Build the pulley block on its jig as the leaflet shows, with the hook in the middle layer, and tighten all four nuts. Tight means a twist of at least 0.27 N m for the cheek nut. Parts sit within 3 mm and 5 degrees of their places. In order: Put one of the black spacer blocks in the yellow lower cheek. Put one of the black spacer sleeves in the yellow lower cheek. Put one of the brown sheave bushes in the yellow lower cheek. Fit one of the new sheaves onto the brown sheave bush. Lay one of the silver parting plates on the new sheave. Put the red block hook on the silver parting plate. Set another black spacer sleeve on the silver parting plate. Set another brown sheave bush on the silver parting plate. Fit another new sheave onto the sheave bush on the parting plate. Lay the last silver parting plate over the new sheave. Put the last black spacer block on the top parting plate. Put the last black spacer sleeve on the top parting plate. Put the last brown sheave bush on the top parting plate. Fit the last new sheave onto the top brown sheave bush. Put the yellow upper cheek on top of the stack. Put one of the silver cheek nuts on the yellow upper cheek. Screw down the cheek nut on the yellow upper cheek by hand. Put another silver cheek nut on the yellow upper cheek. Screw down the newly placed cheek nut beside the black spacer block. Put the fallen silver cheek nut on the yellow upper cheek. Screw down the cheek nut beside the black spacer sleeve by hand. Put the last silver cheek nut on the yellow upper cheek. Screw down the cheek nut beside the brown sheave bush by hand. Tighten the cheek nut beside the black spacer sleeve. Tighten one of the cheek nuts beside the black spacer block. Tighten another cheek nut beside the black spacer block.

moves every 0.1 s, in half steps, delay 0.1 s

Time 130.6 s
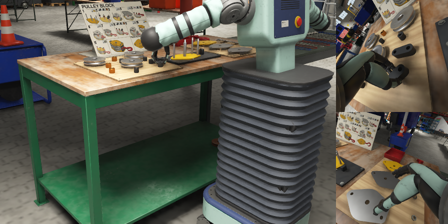C521 R613560756462586466434500575080t513490603i518589604m503590605e699557717 L492597662502600500598498479019t513476604i517444605m503444605e483559589

L499482498
L499464498
L502448500500506500500
L504438501500516500500e489470502
L508434502500526500500e493478494
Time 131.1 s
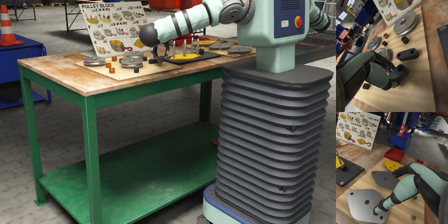C521 R613560756462586466434500575080t513490603i518589604m503590605e699557717 L492591662502600500597498477019t513476604i517444605m503444605e481554590

L511438507500532500500
L511446513500536500500
L513452515500536500500
L516458518500536500500
L519464523500536500500
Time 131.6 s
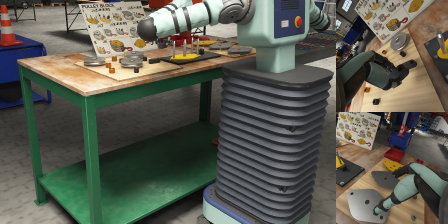C521 R613560756462586466434500575080t513490603i518589604m503590605e699557717 L495576665501600499586498449019t513476604i517444605m503444605e480550589

L523470526500536500500e503522521
L524476528500536500500
L524482528500536500500
L526486529502536499500
L526490529502536499500
